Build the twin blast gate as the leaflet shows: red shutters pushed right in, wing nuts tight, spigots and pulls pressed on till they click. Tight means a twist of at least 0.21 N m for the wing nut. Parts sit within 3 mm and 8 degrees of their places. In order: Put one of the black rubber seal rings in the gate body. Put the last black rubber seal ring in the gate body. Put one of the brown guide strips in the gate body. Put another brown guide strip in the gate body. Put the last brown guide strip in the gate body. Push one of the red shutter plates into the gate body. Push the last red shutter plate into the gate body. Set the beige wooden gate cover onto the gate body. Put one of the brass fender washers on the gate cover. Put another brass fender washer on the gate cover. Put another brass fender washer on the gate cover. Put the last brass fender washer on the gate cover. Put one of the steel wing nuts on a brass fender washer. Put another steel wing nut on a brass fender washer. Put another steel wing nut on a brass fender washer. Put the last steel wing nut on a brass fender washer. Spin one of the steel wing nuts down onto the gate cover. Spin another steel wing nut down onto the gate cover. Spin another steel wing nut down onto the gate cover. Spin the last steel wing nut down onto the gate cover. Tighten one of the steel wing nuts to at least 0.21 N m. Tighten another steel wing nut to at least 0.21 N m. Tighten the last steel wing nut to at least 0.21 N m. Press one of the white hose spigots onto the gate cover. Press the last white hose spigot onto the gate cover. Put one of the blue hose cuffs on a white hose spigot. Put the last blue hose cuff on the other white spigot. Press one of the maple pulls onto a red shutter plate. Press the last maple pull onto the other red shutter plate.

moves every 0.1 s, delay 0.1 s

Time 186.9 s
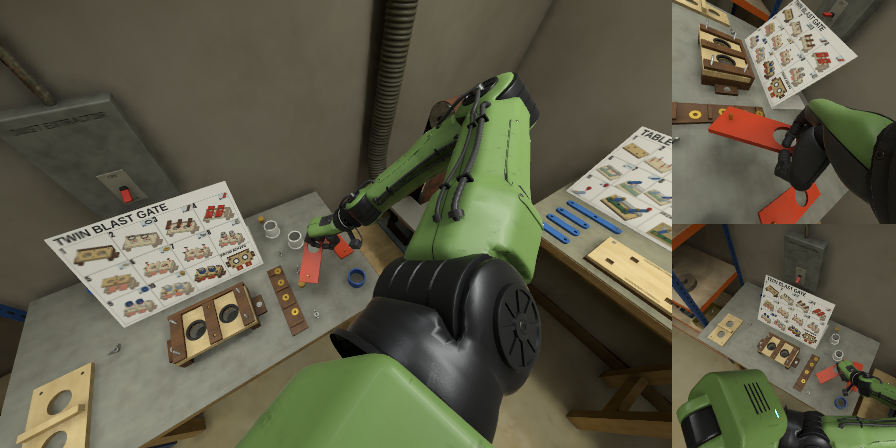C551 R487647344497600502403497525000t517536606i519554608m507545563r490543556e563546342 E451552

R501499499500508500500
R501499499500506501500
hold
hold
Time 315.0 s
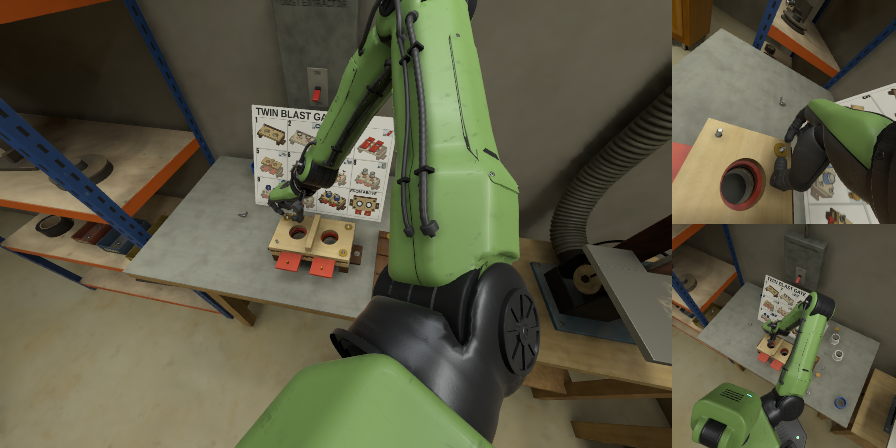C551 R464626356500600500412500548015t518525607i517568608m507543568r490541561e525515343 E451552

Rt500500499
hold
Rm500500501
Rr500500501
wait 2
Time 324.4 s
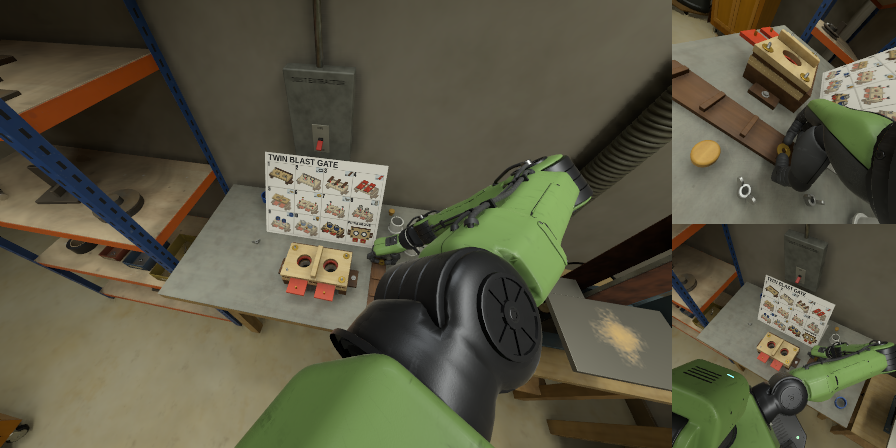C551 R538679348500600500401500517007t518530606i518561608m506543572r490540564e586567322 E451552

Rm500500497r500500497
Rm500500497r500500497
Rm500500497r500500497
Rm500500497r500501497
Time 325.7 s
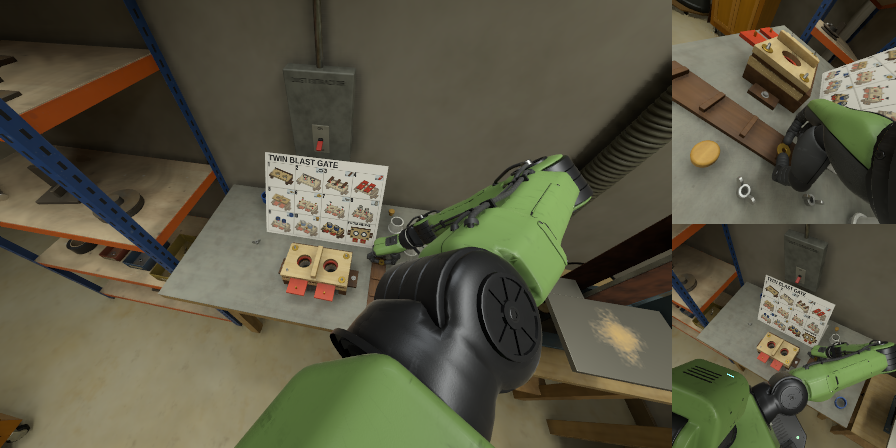C551 R538679348500600500401500517007t518531607i518562608m506544565r489542558e586567322 E451552

R500487499e500488499
hold
hold
hold
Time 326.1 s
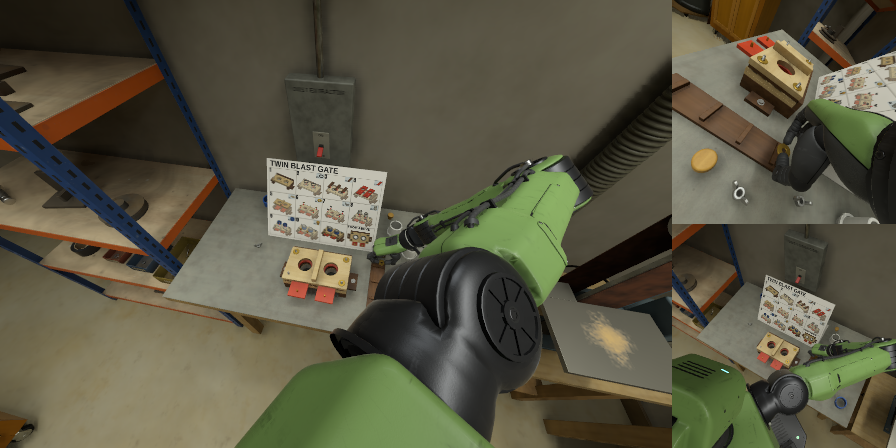C551 R538679348500600500401500517007t518531607i518562608m506544565r489542558e586567322 E451552

hold
hold
R495498502
R491496504500501500500
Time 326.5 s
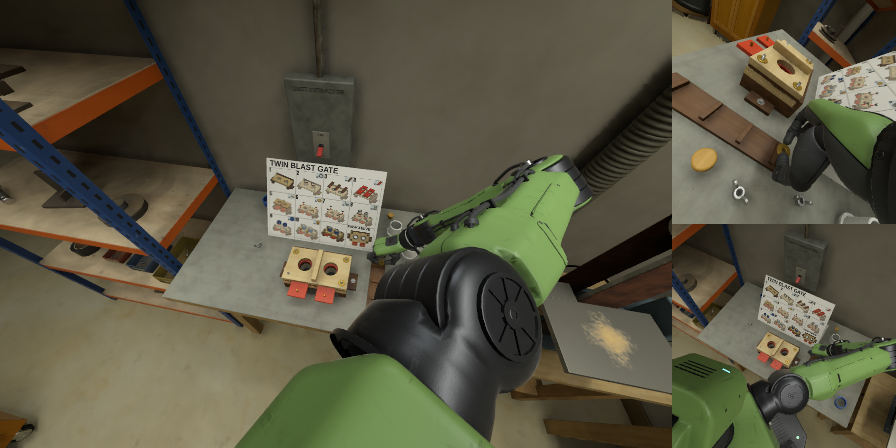C551 R538679348500600500401500517007t518531607i518562608m506544565r489542558e586567322 E451552

R486494507500502500500
R482491508500502500500
R479489508500503499500
R477489507500503499500
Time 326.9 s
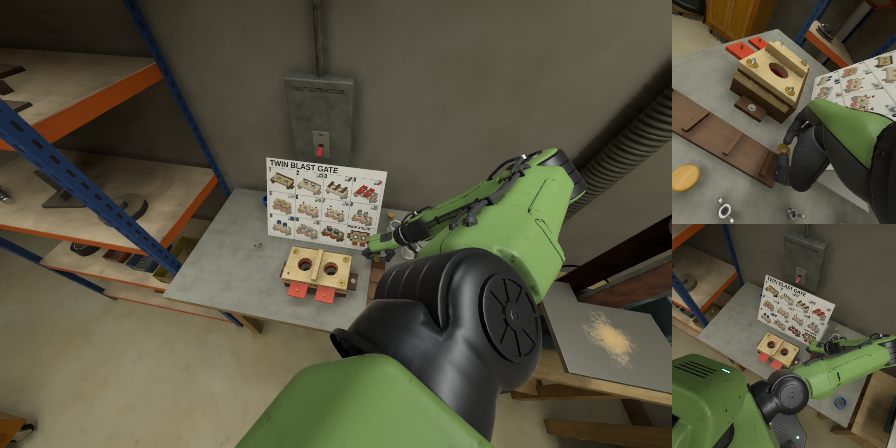C551 R534677350500600500402500518007t518531607i518562608m506544565r489542558e584566324 E451552

R475488507500503500500
R474487506500503500500
R475486506501503500500
R475485505501504500500
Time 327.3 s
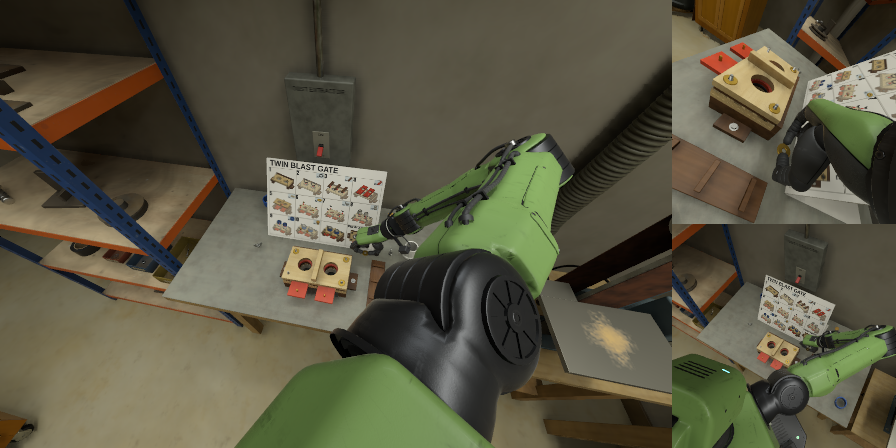C551 R522671354501600499403501523007t518531606i518562608m506544565r489542558e579562330 E451552

R475484504500504501500
R475484503500503501500
R475485501500503500500
R476485498500503500500
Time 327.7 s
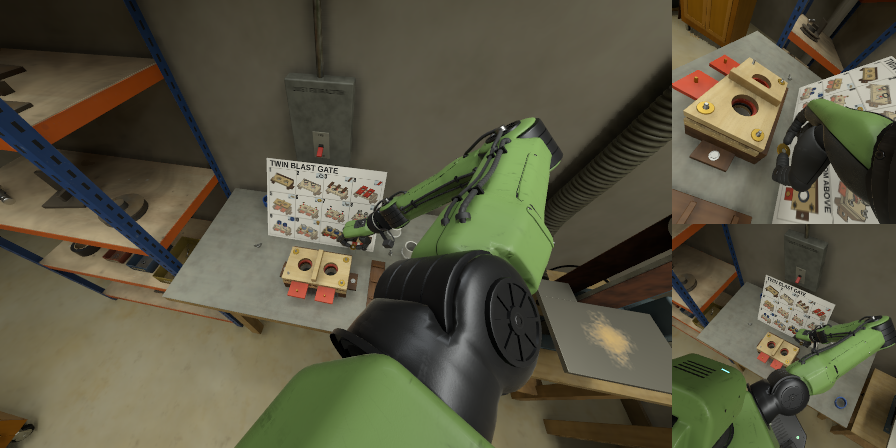C551 R513666356501600500404501528007t518531606i518562608m506544565r489542558e575558334 E451552

R477485496500503500500
R477484495500503500500
R476483492500504500500
R476483490500504500500
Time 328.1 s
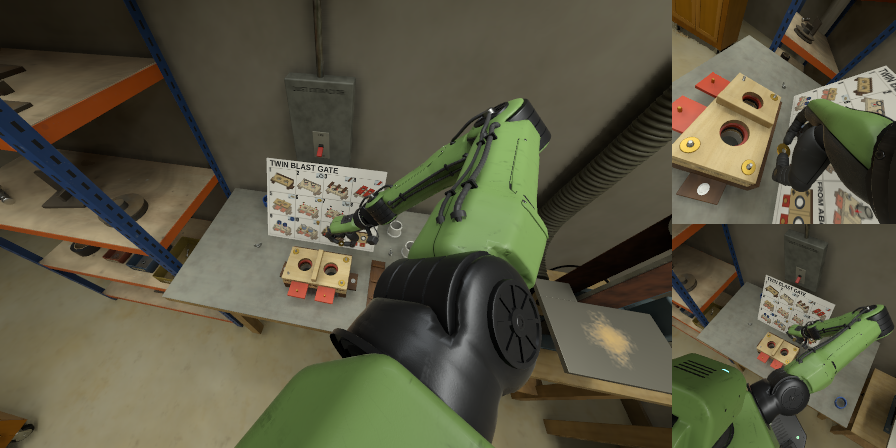C551 R502658355501600500405501533007t518531606i518562608m506544565r489542558e569552338 E451552

R478483490500503500500
R479483490499503500500
R481483489500503501500
R481483488500503501500
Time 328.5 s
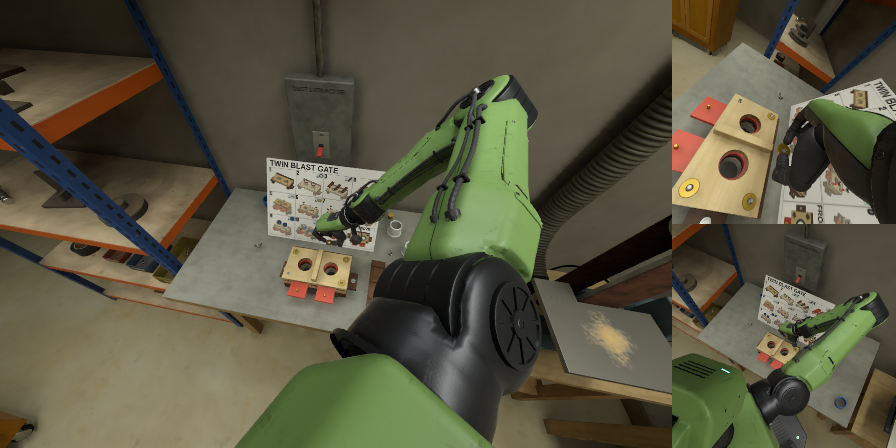C551 R492651351501600499407502538007t518531606i518562608m506544565r489542558e561545342 E451552

R482482487
R482481486500502500500
R484482486501503500500
R487484487
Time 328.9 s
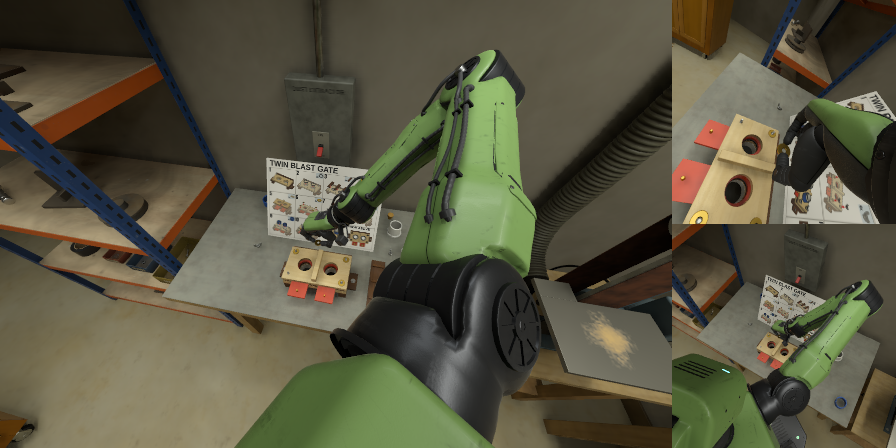C551 R485644346501600499409501540007t518531606i518562608m506544565r489542558e553538345 E451552

R491488490500502501500t499502499i501494497
R494491492
R497495496
hold
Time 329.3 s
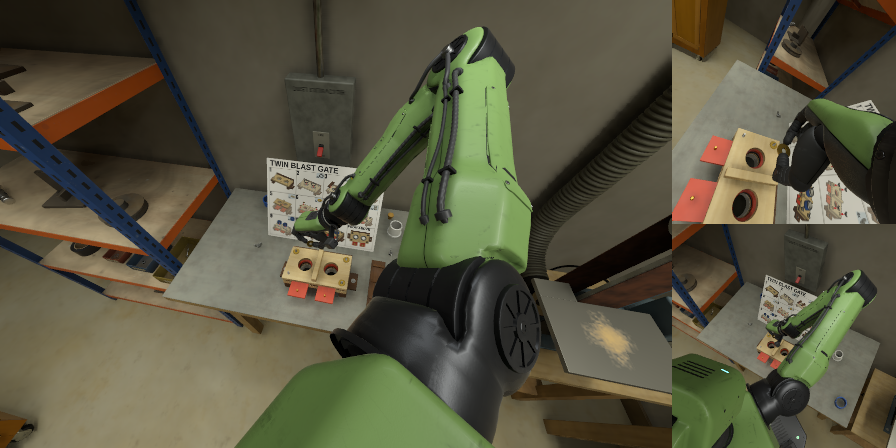C551 R480638341500600500410500544007t517531607i518561608m506544565r489542558e547533346 E451552

hold
hold
B500500505
B500500519
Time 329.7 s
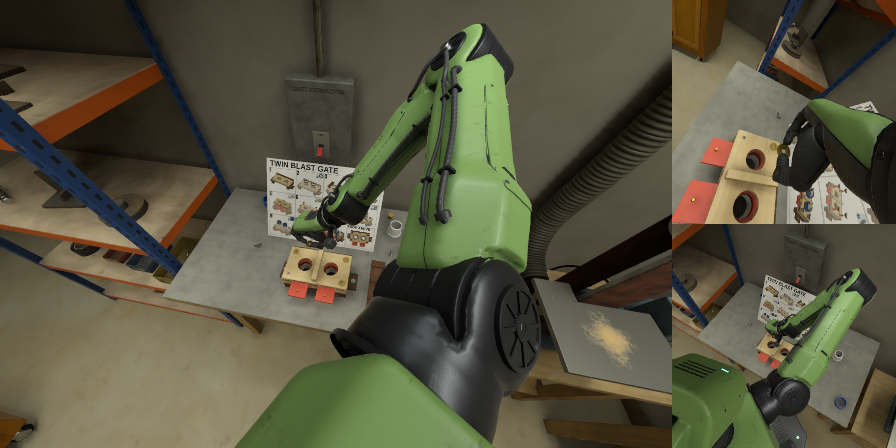C551 R480637340500600500410500544007t517531607i518561608m506544565r489542558e547533346 E451552

B500500537
R498500500 B500500550
B500500553
B500500545
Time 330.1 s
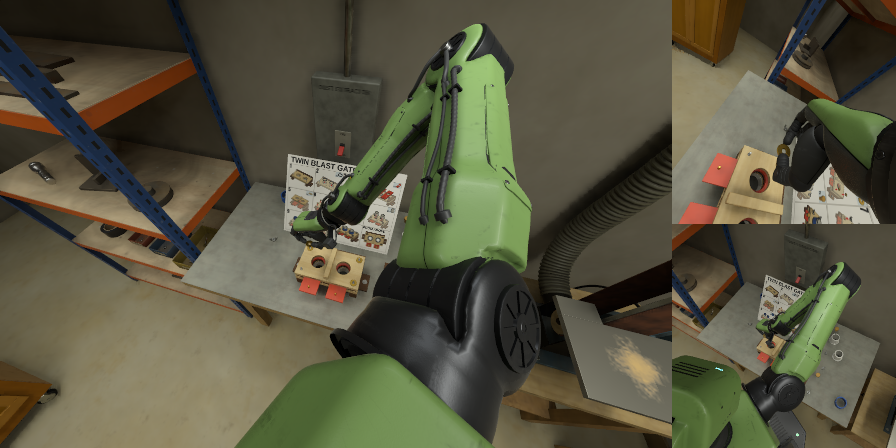C551 R480637340500600500410500544007t517531607i518561608m506544565r489542558e549533345 E451552

B500500527
hold
hold
hold
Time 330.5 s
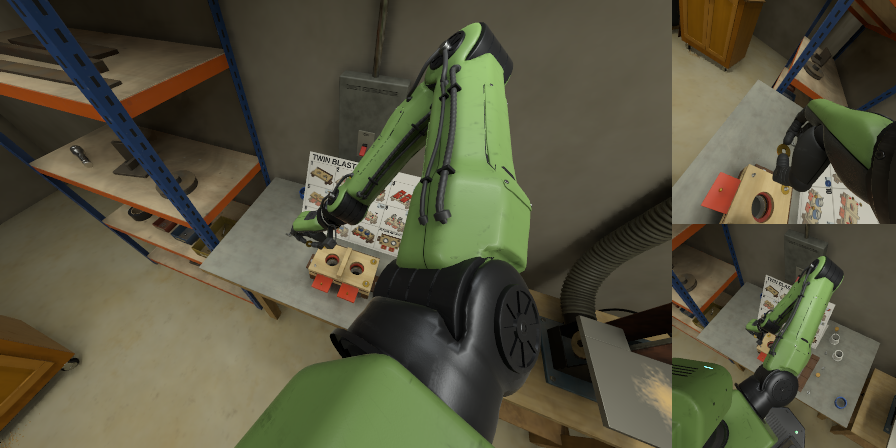C551 R480637340500600500410500544007t517531607i518561608m506544565r489542558e546532346 E451552

R500500500
hold
hold
hold
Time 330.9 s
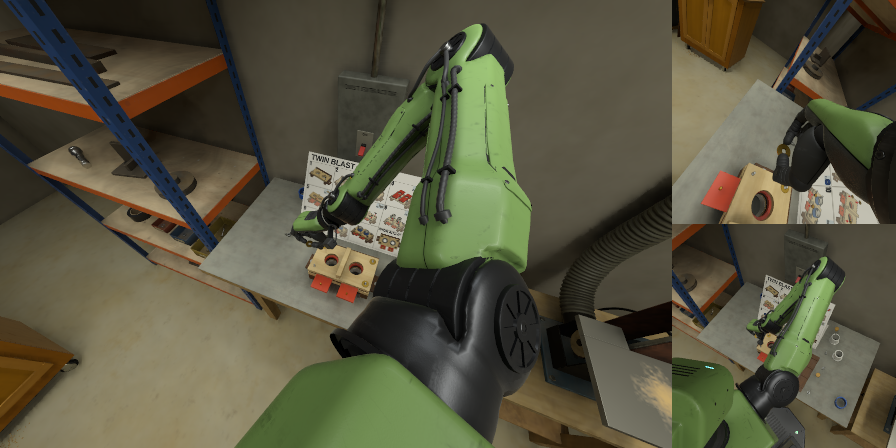C551 R480637340500600500410500544007t517531607i518561608m506544565r489542558e547533346 E451552

R501501500
R502502501500501500500
R503503501
R503503501
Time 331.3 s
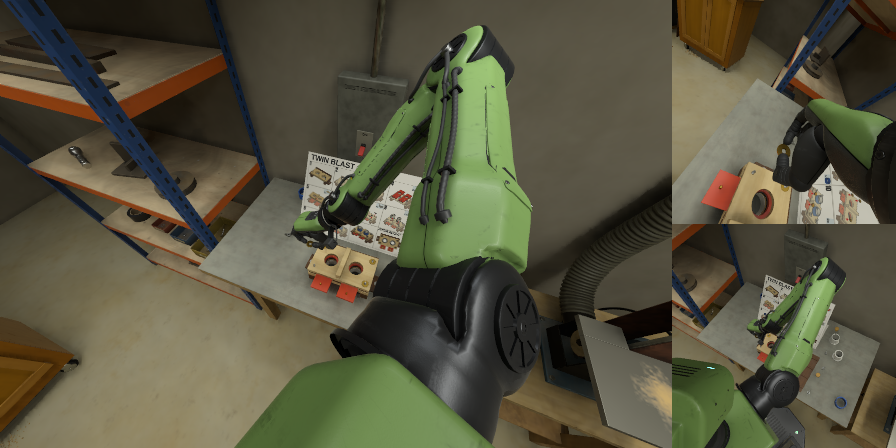C551 R480638341500600500411500545007t517531607i518561608m506544565r489542558e547533346 E451552

hold
hold
hold
hold
hold
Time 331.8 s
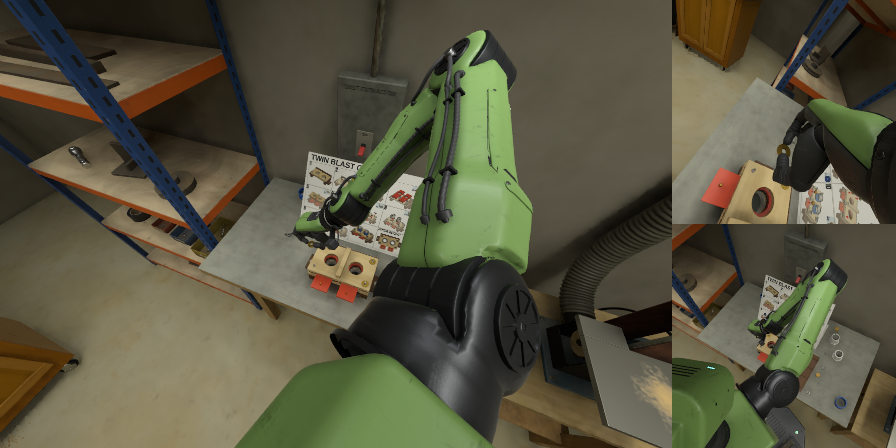C551 R481639341500600500411500545007t517531607i518561608m506544565r489542558e549534346 E451552

R500502500
R500507500e499507500
R500514500e499514500
R499521500t500504498e498519500
